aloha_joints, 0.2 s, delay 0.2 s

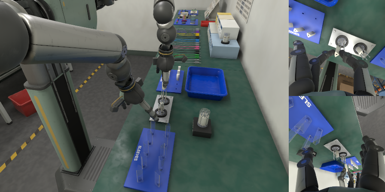R joints 108 52 -125 137 -46 -13 15, 398 -133 104, 17 33 -93, -89 46 0, 126, tips 0 -75 145, 23 74 147, 0 74 147, -23 74 147. L joints 108 15 -115 107 -71 11 -74, 461 68 117, -2 9 -100, 27 -96 -10, 8, tips 0 14 144, 23 -91 138, 0 -11 146, -23 -90 138. Torso joints 731. Base. Camera 560 -671 568, -21 79 -58, 97 24 -3
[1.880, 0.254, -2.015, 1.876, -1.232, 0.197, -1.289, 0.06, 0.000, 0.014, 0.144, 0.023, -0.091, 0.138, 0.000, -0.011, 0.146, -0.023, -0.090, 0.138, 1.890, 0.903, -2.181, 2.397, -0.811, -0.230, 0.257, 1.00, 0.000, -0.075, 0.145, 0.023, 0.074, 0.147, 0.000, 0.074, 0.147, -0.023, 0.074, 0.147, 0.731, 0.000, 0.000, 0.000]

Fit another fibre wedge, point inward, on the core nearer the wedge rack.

[1.873, 0.252, -2.018, 1.876, -1.229, 0.189, -1.288, 0.00, 0.000, 0.011, 0.143, 0.023, -0.095, 0.135, 0.000, -0.008, 0.145, -0.023, -0.090, 0.139, 1.890, 0.903, -2.181, 2.397, -0.811, -0.231, 0.257, 1.00, 0.000, -0.075, 0.145, 0.023, 0.074, 0.147, 0.000, 0.074, 0.147, -0.023, 0.074, 0.147, 0.731, 0.000, 0.000, -0.001]
